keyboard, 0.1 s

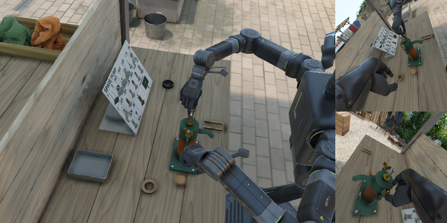R 162 988 998, -1 99 -15, -49 -14 -86, 8, tips 18 32 124, 15 66 126, 7 44 74, -9 40 66, -21 39 59. L 144 896 632, -3 100 8, 38 8 -92, 9, tips 16 -29 125, 15 -63 125, 6 -44 74, -10 -40 66, -21 -39 59. Base. Camera 2000, 4 71 70, 100 -6 0

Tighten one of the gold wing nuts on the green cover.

R> d1 r11 x8 L> d1 x1
